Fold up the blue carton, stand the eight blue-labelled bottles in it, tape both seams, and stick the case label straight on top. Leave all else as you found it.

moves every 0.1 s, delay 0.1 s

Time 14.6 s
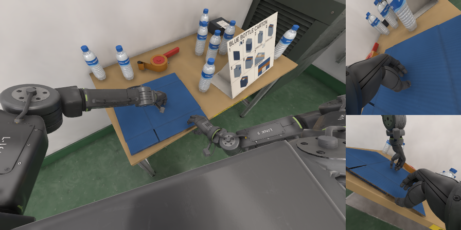C561 R520647317463589528459458581029t512518604i518560605m503560605r490561602l477563592e608576290 L484651349500600500453500412019t512477604i518445606m503445605r490444602l477442592e420569291 E483560

R498508501 L499511499
L499507498500500501500
hold
R499500501 Lt501501501i500499500
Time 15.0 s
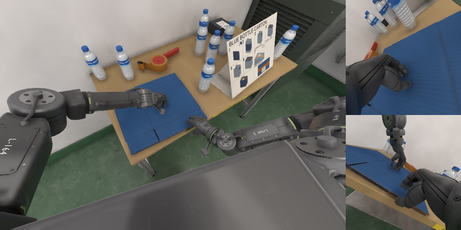C561 R519651318463589528459457581029t512518604i518560605m503560605r490561602l477563592e606579292 L484654350501600500453501412019t512477604i518445605m503445605r490444602l477442592e421572291 E483560

Li500498500
hold
hold
hold
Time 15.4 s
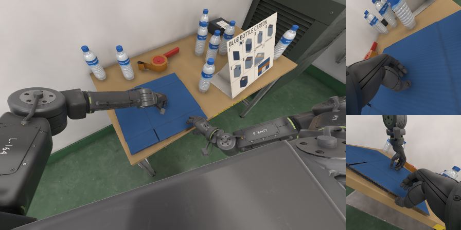C561 R519651318463589528459458581029t512518604i518560605m503560605r490561602l477563592e606579292 L485654350500600500453500412019t512476604i518445605m503445605r490444602l477442592e421571291 E483560

Li500499501
R500500501 Lt501502501
hold
Lt501502501
hold
Li500498501
Lt502503501
R497503502 Lt502506500i501494500m500497500r500497500l500498500
R494509506
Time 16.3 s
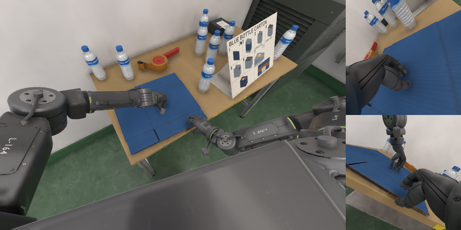C561 R519651319463589528459458581029t512518604i518560605m503560605r490561602l477563592e606579292 L485654350500600500453500412018t512476605i517445605m503445605r490444602l477442592e421571291 E483560

R490512508 Lt502507500i501493500r500498500
R488511508 L499506498t502507501i500493501
R487507507 Lt501508502m500498501
R487503505 L499505498t501505502
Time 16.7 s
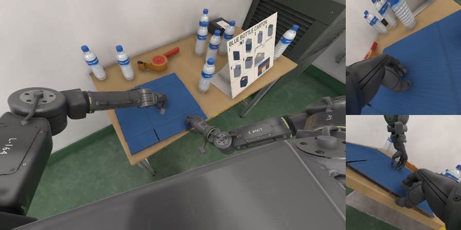C561 R517654321463589528459458581029t512518604i518560605m503560605r490561602l477563592e604582293 L484654350500600500453500412021t513477603i518444604m503443604r490441602l477440592e421571291 E483560

R487501504e490505508 Lt501498500i500499500m500500501
R486501504e489506509 Lt501492498i500504499m500502499
R486502504t504505500
R488501505t507507500 Lt501495499i500503500m500502500
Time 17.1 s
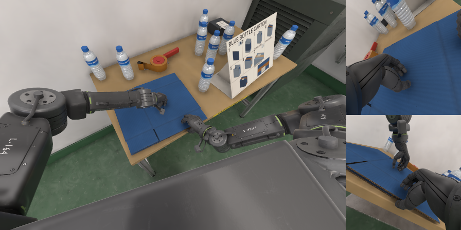C561 R513654322463589527459458581035t507512604i518560605m503560605r490561602l477563592e601583296 L484654350500600500453500412020t512476603i518443604m503443605r490441602l477440592e421572291 E483560

R490501506t510510501 Lt502497500i500500501m500500501
R491500506501500502500t513513501 Lt502499501m500499501
R492499506t515517500 Lt501500501i500498501
R493498506t517521499 Lt501501501m500498501
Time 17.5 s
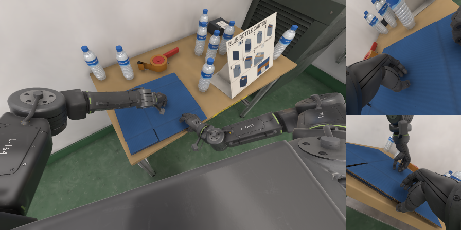C561 R511653323464589527458459581041t503506604i518560605m503560605r490561602l477563592e599583297 L484654350500600500453500412016t511475603i518446604m503445604r490441602l477440592e420572292 E483560

R493497506t517524498 Lt501502501i500497501
R493495507t515527497 Lt501503501
R493493507t512531496
R494492507t511535495 Li500496501
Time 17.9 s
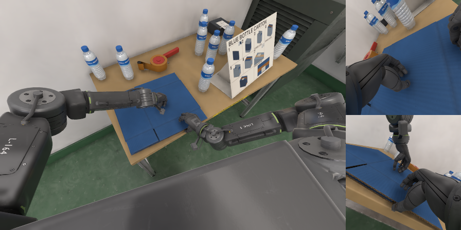C561 R510653324464589527458459581045t512502605i518560605m503560605r490561602l477563592e599583298 L484654350500600500453500412017t512475604i518446605m503444605r490441602l477440592e420571292 E483560

R496494504t503523495 Lm500498500
R498494503 Lt501503500
R496491505t499515496
R494486510t498514496
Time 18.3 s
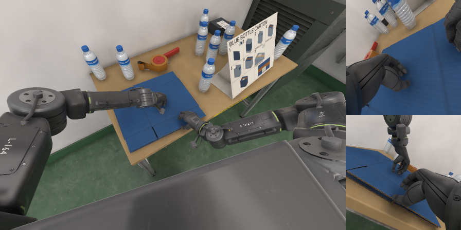C561 R510651325463589527459458581027t521521604i518560605m503560605r490561602l477563592e600583297 L484654350500600500453500412018t511475604i517445605m503443605r490441602l477440592e421571291 E483560

R491482515499501500500t497514496 Lt501503501
R489481517496501498500t494491502
R486483519491500495500t494485503
R484487521485500492500e484481526
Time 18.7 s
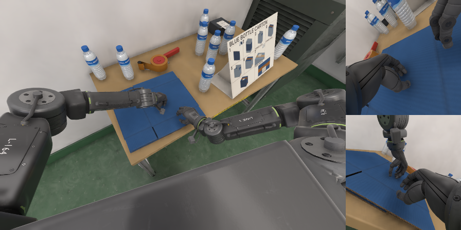C561 R507646329463589527459459582016t517532602i518560605m503560605r490561602l477563592e599581299 L484654350500600501453501412020t512476603i517445605m503443605r490441602l477440592e421572291 E483560

R482493522481500490500t498493501
R482498522478500489500
R484501518482500491500
R490500510488500494500
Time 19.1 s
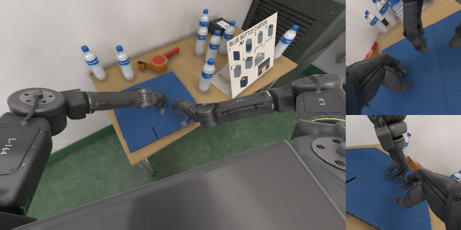C561 R502644336472596509456479588029t513519604i518560605m503560605r490561602l477563592e593575308 L484654350500600500453500412020t512476604i517445605m503442605r490441602l477440592e421572291 E483560

R497500499498500499500
R505500487509500504500
R510503479517500508500
R513506474521500510500
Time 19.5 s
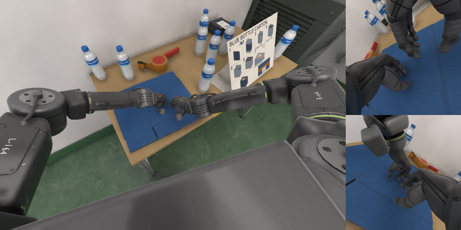C561 R501644337476597502456487589029t513519604i518560605m503560605r490561602l477563592e591574310 L484654349500600500453500412020t512476604i517445605m503442605r490441602l477440592e421572290 E483560

R513508473521500511500
R512509473520500511500e513523474
R509508477516500509500
R505506485511500506500
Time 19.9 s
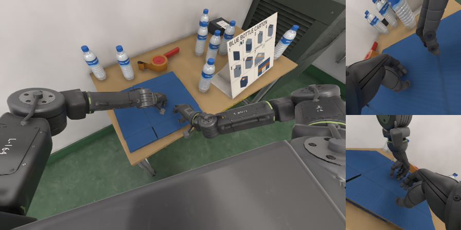C561 R504646329465591524459462583029t513519604i518560605m503560605r490561602l477563592e597582301 L484654350500600500453500412020t512476604i517445605m503442605r490441602l477440592e421572291 E483560

hold
hold
R500500499
hold
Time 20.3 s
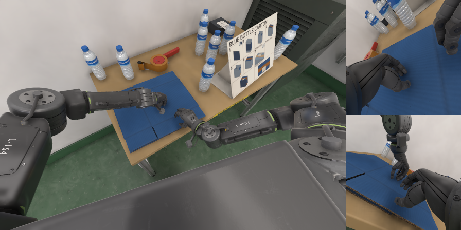C561 R505647326461586532461453579029t513519604i518560605m503560605r490561602l477563592e598584298 L484654350500600500453500412020t512476604i517445605m503442605r490441602l477440592e421572291 E483560

hold
hold
R510497496498499499500
R520495492497498499500
R528495489496498498500
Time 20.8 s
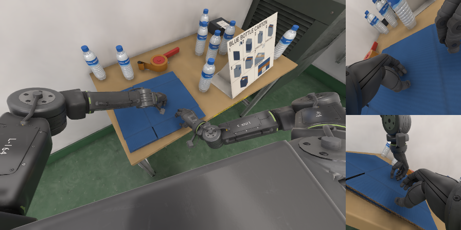C561 R507647326461587532460453579029t513519604i518560605m503560605r490561602l477563592e598584298 L484654350500600500453500412020t512476604i517445605m503442605r490441602l477440592e421572291 E483560

R530498488
R522507491497499499500
R513515495
R505514498
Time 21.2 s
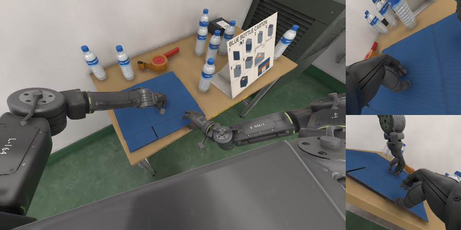C561 R515647322462588528458457580029t513519604i518560605m503560605r490561602l477563592e605578293 L484654350500600501453500412020t512476604i517445605m503442605r490441602l477440592e421572291 E483560

hold
hold
hold
hold
R497507503
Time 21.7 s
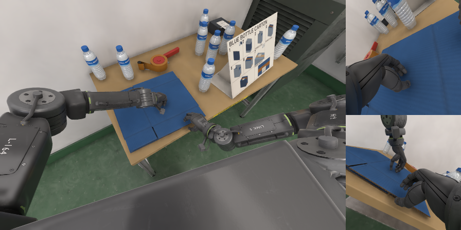C561 R516650322462588527458457580029t513519604i518560605m503560605r490561602l477563592e605579293 L484654350500600500453500412020t512476604i517445605m503442605r490441602l477440592e421572291 E483560

R494514507
R491515509e487511509
R490512508500501500500e487509510
R488506506
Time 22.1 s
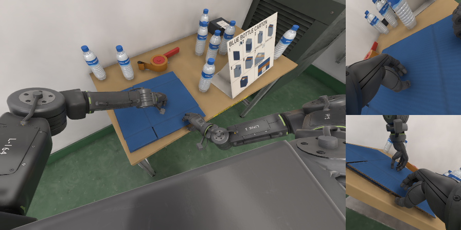C561 R514654324462588527458457580029t513519604i518560605m503560605r490561602l477563592e603582294 L484654350500600500453500412020t512476604i517445605m503442605r490441602l477440592e421572291 E483560

R488503504
R487502503t499498500
R487501504t500497501
R488501505
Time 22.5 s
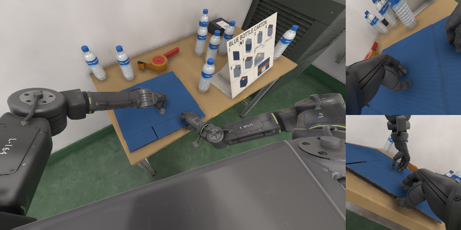C561 R511655326462588527459457581029t510518604i518560605m503560605r490561602l477563592e600584297 L484654350500600501453500412020t511476604i517444605m503442605r490441602l477440592e421572291 E483560

R490501505t504500501
R492500505501500500500t505500501
R493499505t507502501
R493498505t508505501
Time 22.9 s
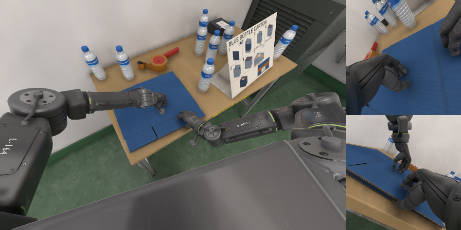C561 R509654327463589527458458581035t508513604i518560605m503560605r490561602l477563592e598584298 L484654350500600501453500412020t511476604i517444605m503442605r490441602l477440592e421572291 E483560

R494497505t509507501
R494496504t509510500
R495495504t508512500
R496494504t508515499
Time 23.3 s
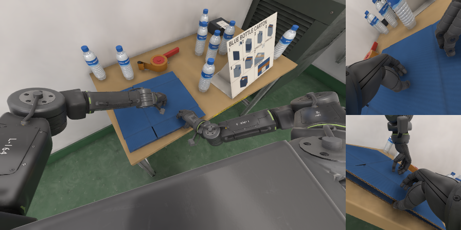C561 R508653328463589527458458580039t512509605i518560605m503560605r490561602l477563592e597584299 L484654350500600501453500412020t511476604i517445605m503442605r490441602l477440592e421572291 E483560

R496493504t506517498
R496492504t505519498
R495491504t504520497
R494487507t503519497
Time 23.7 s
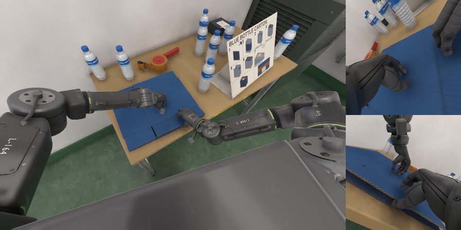C561 R507652329462589527458457580036t515512605i518560605m503560605r490561602l477563592e597584299 L484654350500600501453500412020t511476604i517444605m503442605r490441602l477440592e421572291 E483560

R493483510500500500500t503519497
R490480515497500498500t502518497
R486479519494500497500t502518497
R483483522488501494500
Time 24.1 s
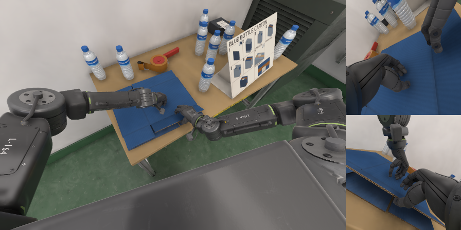C561 R505647332463589526458459581029t515518605i518560605m503560605r490561602l477563592e597582300 L484654350500600501453501412021t511476604i517443605m503442605r490441602l477440592e421572291 E483560

R481488524483501491500t501515497e479478530
R480494524479500489500t501512497
R480498523479500489500t501512497
R484499517485500492500t501512497
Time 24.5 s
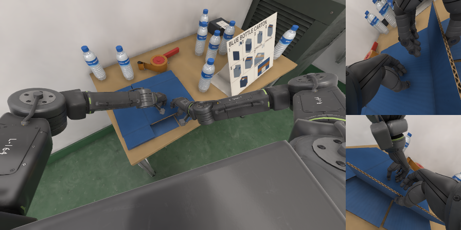C561 R500644338472596509455479587028t514520605i518560605m503560605r490561602l477563592e592576308 L484654350500600501453501412021t511476604i517443605m503442605r490441602l477440592e421572291 E483560

R491499509493500496500t501512497
R500500496504500501500
R506501485513500506500t503512497
R510504477519500510500t504511498
